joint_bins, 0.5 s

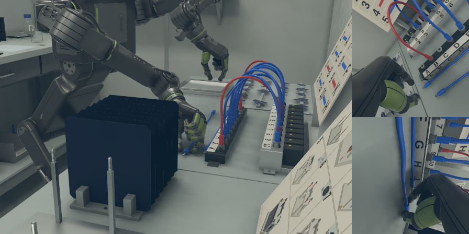R joints 89 32 -122 91 21 -73 53, 610 -277 11, 28 -76 -59, 94 34 1, 7, tips 14 31 124, 15 63 126, 7 43 74, -10 40 66, -21 39 60. L joints 107 12 -108 97 70 -93 95, 504 56 128, -8 25 -97, -96 -29 0, 8, tips 14 -30 124, 15 -63 125, 7 -43 74, -10 -41 66, -21 -40 59. Torso joints 374. Base. Camera 1102 -1060 391, -53 79 -31, 83 56 2

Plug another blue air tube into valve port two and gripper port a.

128 128 128 128 128 128 128 0 128 132 128 128 123 128 128 128 128 128 128 128 128 128 128 128 128 128 128 128 128 128 22 128 128 128 128 128 128 128 128 128 128 128 128 128 128 128 128 128 128 128
